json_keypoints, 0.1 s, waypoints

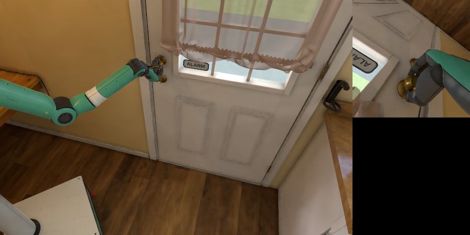R 888 176 1057, 72 70 0, 3 -4 -100, 42, tips 18 27 152, 32 88 154, 6 90 154. Camera 419 -849 1807, 34 60 -72, 87 -49 1
{"arm": {"points": [802.4, 91.9, 1057.3, 887.3, 177.0, 1087.7, 889.2, 174.7, 1026.0], "thumb": [18.1, 27.1, 152.4], "index": [31.7, 88.4, 154.2], "middle": [5.8, 90.2, 154.2]}}

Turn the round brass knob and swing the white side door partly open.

{"arm": {"points": [801.0, 93.5, 1058.1, 886.2, 178.1, 1082.1, 886.0, 178.2, 1034.1], "thumb": [26.3, 60.9, 142.5], "index": [29.3, 65.7, 148.0], "middle": [6.4, 76.2, 150.0]}}
